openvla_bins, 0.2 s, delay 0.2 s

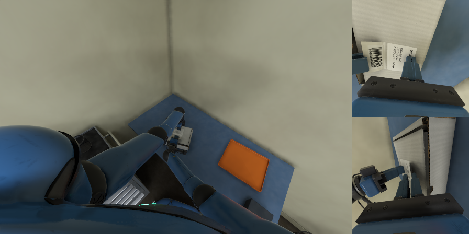R 6 163 948, 22 -32 92, -13 93 35, 10. L 28 95 1021, 3 58 82, 25 -79 55, 1. Base. Camera 934, 0 -64 -77

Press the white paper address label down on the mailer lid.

155 130 115 118 127 129 76 126 133 124 128 128 128 16 128 128 128
